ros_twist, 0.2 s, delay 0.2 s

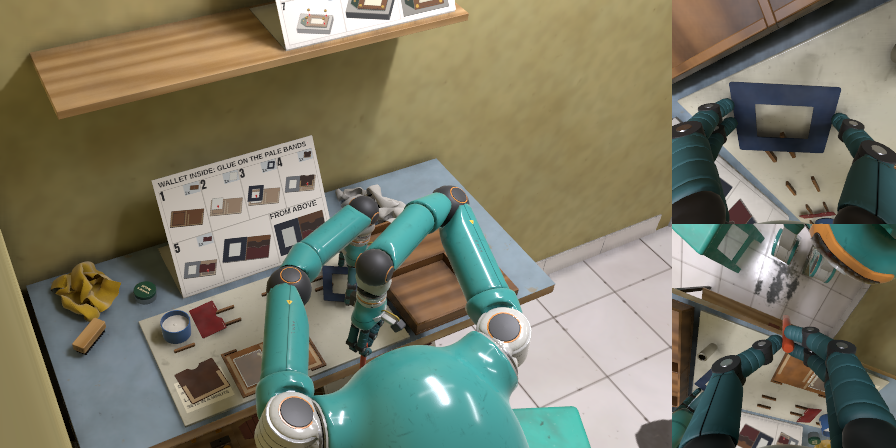R 270 -30 153, 0 0 -100, -45 89 0, 2, tips 0 -10 145, 12 9 146, -12 11 146. L 550 -139 28, 5 10 -99, -90 43 -1, 108, tips 0 63 146, 12 -62 147, -12 -62 147. Base. Camera -651 581 1524, 64 -36 -68, -46 -89 4

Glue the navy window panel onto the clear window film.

right_twist: {linear: {x: 0.000, y: 0.000, z: 0.000}, angular: {x: 0.00, y: 0.00, z: 0.00}}
right_gripper: {position: 0.000}
right_thumb: {thumb_x: 0.000, thumb_y: 0.000, thumb_z: 0.000}
right_index: {index_x: 0.000, index_y: 0.000, index_z: 0.000}
right_middle: {middle_x: 0.000, middle_y: 0.000, middle_z: 0.000}
left_twist: {linear: {x: 0.000, y: 0.000, z: 0.000}, angular: {x: 0.00, y: 0.00, z: 0.00}}
left_gripper: {position: 0.101}
left_thumb: {thumb_x: 0.000, thumb_y: 0.000, thumb_z: 0.000}
left_index: {index_x: 0.000, index_y: 0.047, index_z: 0.000}
left_middle: {middle_x: 0.000, middle_y: 0.026, middle_z: 0.000}
cmd_vel: {linear: {x: 0.000, y: 0.000}, angular: {z: 0.00}}
